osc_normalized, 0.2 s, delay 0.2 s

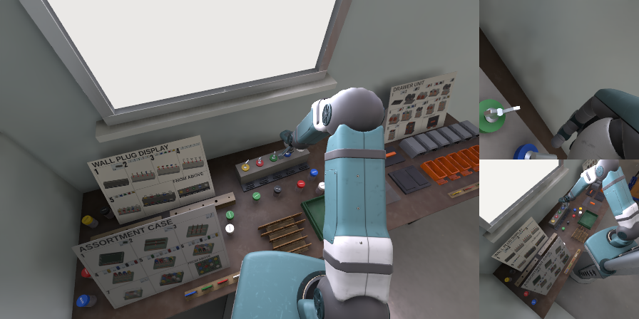R 661 101 133, 15 -26 -95, 85 52 0, 14, tips 15 26 124, 15 66 126, 7 43 74. Base. Camera 11 189 910, 56 12 -82, 21 -98 0

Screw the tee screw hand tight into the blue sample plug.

[0.000, 0.000, 0.000, 0.000, 0.000, 0.000, 0.83, 0.000, 0.019, 0.000, 0.001, -0.027, -0.004, 0.000, 0.000, 0.000, 0.000, 0.000, 0.000]
